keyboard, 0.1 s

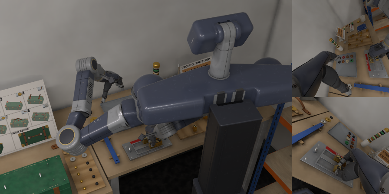R 30 1301 1149, -1 100 2, -40 -2 91, 3, tips 15 34 124, 16 59 126, 7 45 63, -10 43 56, -22 42 51. L -142 1042 1207, 0 100 0, -62 0 -79, 96, tips 15 12 123, 21 -106 124, 4 -106 125, -13 -107 122, -28 -104 102. Base. Camera 2147, 0 66 75, 100 0 0

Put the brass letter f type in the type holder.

R> x3
